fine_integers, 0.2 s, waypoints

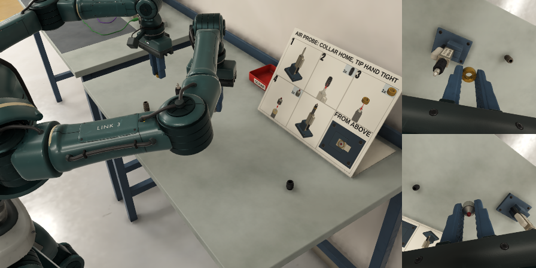R 520 -230 258, 0 0 -100, -57 82 0, 18. L 552 53 229, -1 0 -100, 0 100 0, 21. Base. Camera -33 -880 850, 48 62 -62, 75 -66 -7
51950,-23046,25817,9417,-29948,-38,1775,55191,5286,22905,-1,-31314,-30,2051,0,0,0

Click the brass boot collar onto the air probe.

51985,-22984,25797,9431,-29998,-10,37,56604,2251,23205,0,-31408,-5,101,-1,0,1
